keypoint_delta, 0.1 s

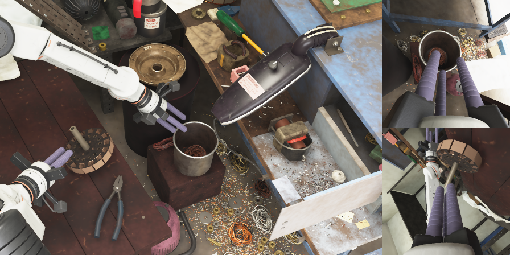R -219 1174 811, 38 35 85, -3 93 -37, 9. L 80 1345 1060, 71 71 -1, 41 -42 -81, 41. Camera 1723, 7 79 62, 100 -9 0

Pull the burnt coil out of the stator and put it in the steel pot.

R500500500500508497500492503 L474470501502498497498502504
